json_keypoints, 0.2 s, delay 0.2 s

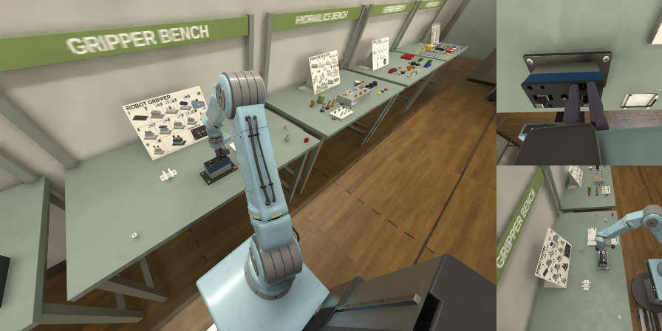R 570 -126 97, 0 0 -100, 17 -99 0, 11. Base. Camera 3 135 664, 54 -43 -73, -62 -78 0
{"arm": {"points": [570.0, -126.4, 217.3, 567.5, -110.7, 97.3, 572.7, -141.5, 97.3]}, "base": [0.0, 0.0, 0.000]}

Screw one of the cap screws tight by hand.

{"arm": {"points": [567.6, -128.8, 217.4, 560.1, -121.5, 97.4, 574.6, -135.5, 97.3]}}
